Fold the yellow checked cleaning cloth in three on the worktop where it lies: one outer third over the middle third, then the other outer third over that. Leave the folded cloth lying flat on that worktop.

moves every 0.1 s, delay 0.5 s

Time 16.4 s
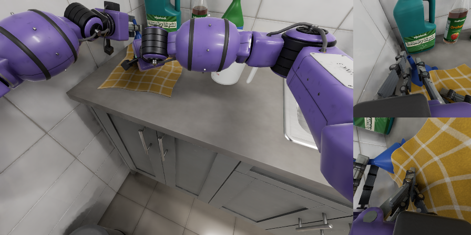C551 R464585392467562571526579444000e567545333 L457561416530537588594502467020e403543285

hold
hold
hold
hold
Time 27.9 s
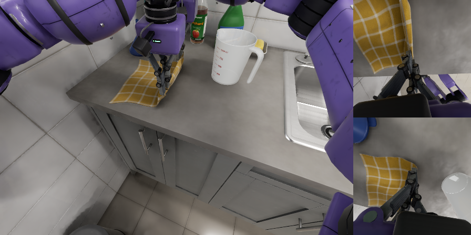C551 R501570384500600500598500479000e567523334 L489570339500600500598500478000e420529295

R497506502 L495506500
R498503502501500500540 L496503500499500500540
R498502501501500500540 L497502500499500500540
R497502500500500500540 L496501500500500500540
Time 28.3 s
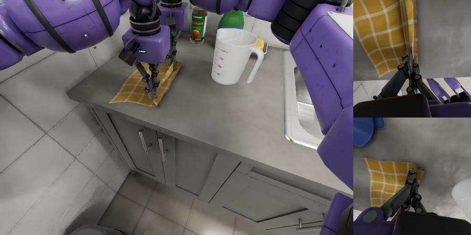C551 R494577386500600500598500479000e560526335 L481577341500600500598500478000e414530292

R495502501500500500536 L494501501500500500540
R492501502 L491501502500500500536
R488501502 L488501503
R485501503 L485501503
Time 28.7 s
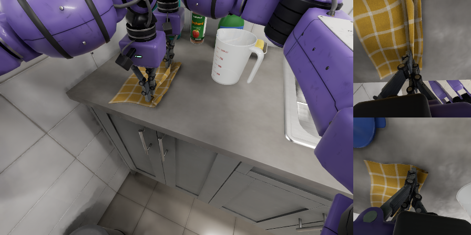C551 R492580387500600500598500478000e558528336 L478580342500600500598500478000e412531291

R482500504 L482500504
R480498504500500500490 L480499504500500500490
R473494503 L475495505
R465491502 L468491505
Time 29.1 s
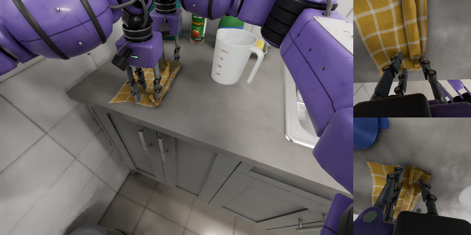C551 R489580387500600500598500478048e556528336 L476580342500600500598500479049e411531290

R459490502 L463490505
R458493502e455500494 L462494506
R463499501e458506493 L467499505
R472504501e465508493 L475503504
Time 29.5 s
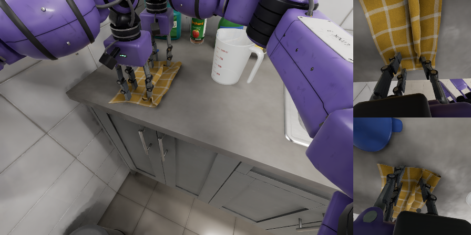C551 R482580389500600500598500478048e548528337 L468580344500600500598500478049e407531288

R485504501 L486503502
hold
hold
hold
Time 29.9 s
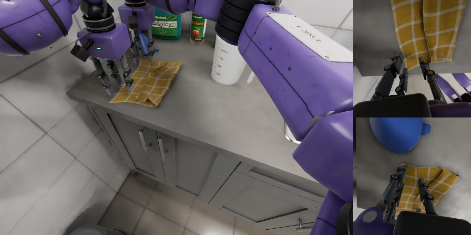C551 R465576390500600499598500478038e529526336 L453577346500600500598500478039e400529283

hold
R499500500
hold
L501500501
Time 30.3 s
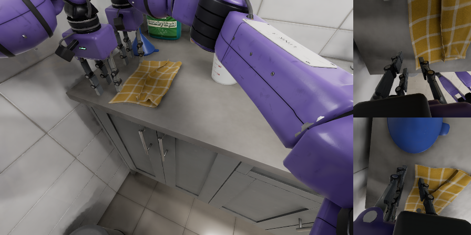C551 R458578390500600499598500478038e519528334 L446578347500600500598500478039e397530280

hold
R500500500
hold
hold
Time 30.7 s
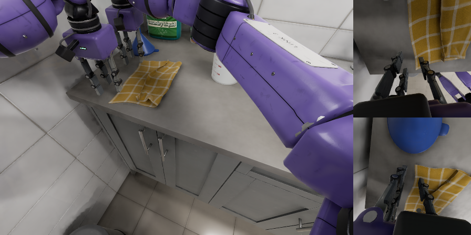C551 R458578390500600500598500478038e519529334 L446578347500600500598500478039e397530281

R501503500500495500500 L500502499
R502506500500490500500 L500505499
R503507501500488500500 L500507500
R503506501500489500500 L500507500
R503508500500494500500 L500508499
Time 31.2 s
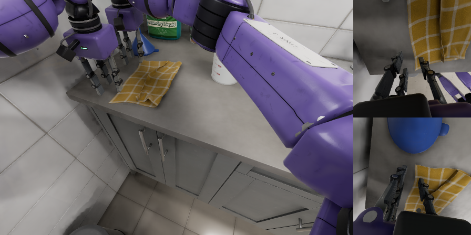C551 R457578390500600500598500478038e519529334 L446578348500600500598500478039e397530281

R501509499500498500487 L500509499500500500487
R500507500 L500507500
R500503500500500500474 L500503500500500500474
hold
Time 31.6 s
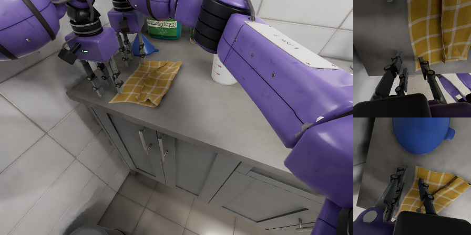C551 R458580390500600500600500493038e520530334 L446580347500600500598500478039e397531281

R499504501500500500475 L499503501500500500476
hold
hold
R500502501 L500501500
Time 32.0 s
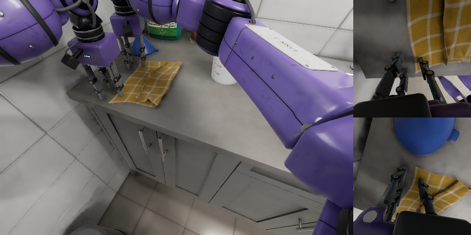C551 R459582390500600500600500496032e521531335 L446582347500600500598500478031e396532281

L501501500
hold
R500501500
L500499500
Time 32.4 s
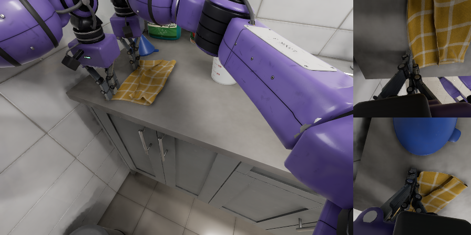C551 R459583390500600500600500497000e521531334 L446583347500600500598500478000e396533280

R501499500 L500498500
R502494500 L501493500
R503487500 L503487500
R508480499500503500500 L508480499
R514476497500506500500 L514476497
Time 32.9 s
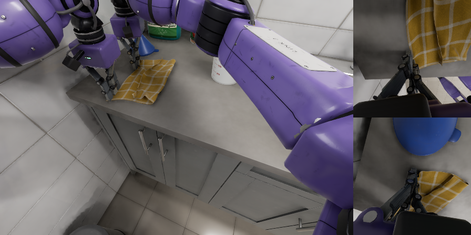C551 R459583390500600500600500496000e521531334 L446583347500600500598500478000e396533280

R521476495500508501500 L521476495
R526479494499509500500 L526480494
R526486494499509500500 L527487494e513498510
R522493495499507500500 L522492495e512502509
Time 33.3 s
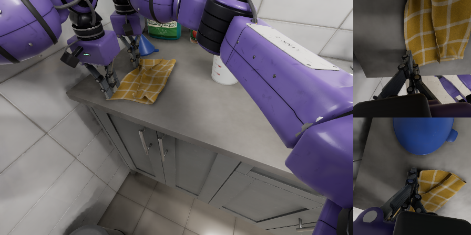C551 R460581390500600500600500496000e522530335 L447580347500600500598500478000e397531281

R513498497 L512497497
R504498500500501500500 L504499500
L500501500
R499500500
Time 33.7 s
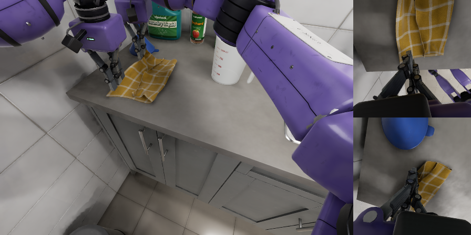C551 R468570388500600500599500485000e532526336 L455570345500600500598500478000e400526284

hold
L500500500
hold
hold
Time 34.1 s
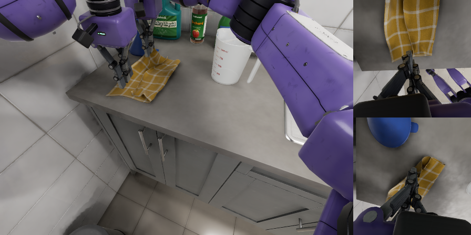C551 R474568387499600500598501479000e540526337 L461568344500600500598500478000e404527286

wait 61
L493500504500502500538e498494498
L485501509500504500500e496493497
L477504513500505500500
L473509515500506500500
L474512515500506500500e493499494
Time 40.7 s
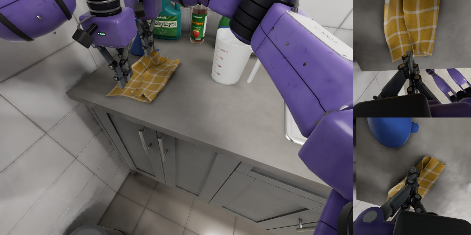C551 R474568387500600500598500479000e539526337 L461568344500600500598500478000e404527286

L477516512500505500500
L483517509501504500500
L489518506
L494515503500501501500
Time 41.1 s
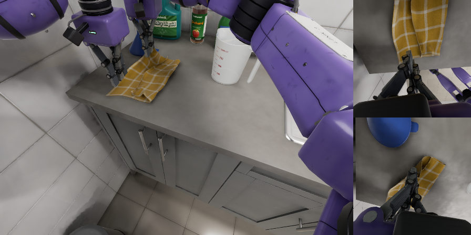C551 R474568387500600500598500479000e539526337 L454569348500600500596500472000e402525285

L498512501
L501509500
L501506500
L500504500
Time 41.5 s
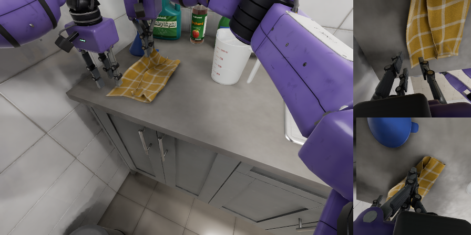C551 R474568387500600500598500479000e539526337 L445577353500600500594500466038e400527283

L500503500
hold
hold
R498502502 L500502500500500500495
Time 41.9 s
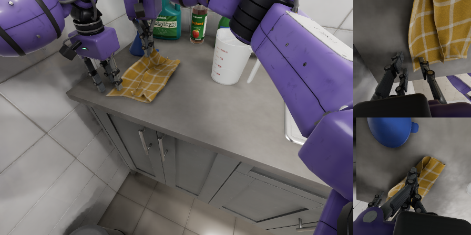C551 R474568387500600500598500479000e539526337 L444582354499600500594500465038e400530283

R495503504 L500503500500500500485
R491503507
R489504509 L499504500500500500475
R488505509
R490505508 L499504500500500500474
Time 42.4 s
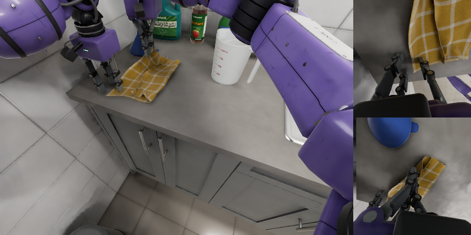C551 R474568387500600500598500479000e539526337 L444582354499600500594500465038e400530283

R492504505 L500504500
R495502503
R498501502
hold
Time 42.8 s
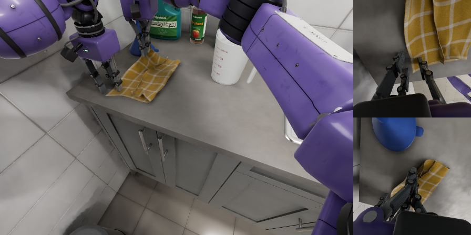C551 R470570390500600500598500479000e534526337 L444583354500600500594500465025e400530283

hold
hold
L499503500
hold
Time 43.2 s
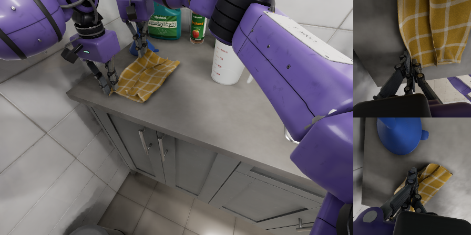C551 R467571392500600500598500479000e528526336 L444583354500600500594500465002e399531283

R499500500
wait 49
L500502500
hold
L499501501
L500499500
R501500501 L501494500500500500495
R502499501 L503487500
R504497501 L508480498500498500500
R506495501 L514476497500495501500
